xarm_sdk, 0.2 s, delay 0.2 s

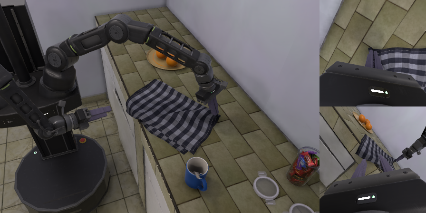R 270 322 71, -30 92 -24, 41 35 84, 46. L 427 781 71, 17 31 -93, 34 -91 -24, 2. Camera 1091 252 879, -67 26 -70, 35 94 2
right.set_servo_cartesian([269.8, 321.7, 71.0, 106.0, -28.8, -169.8])
right.set_gripper_position(355)
left.set_servo_cartesian([427.1, 780.6, 70.7, -165.4, -15.0, 16.8])
left.set_gripper_position(14)

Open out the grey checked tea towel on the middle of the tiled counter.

right.set_servo_cartesian([269.7, 321.6, 71.2, 105.9, -28.7, -169.7])
left.set_servo_cartesian([430.6, 791.4, 32.4, -167.8, -13.8, 20.2])
left.set_gripper_position(32)
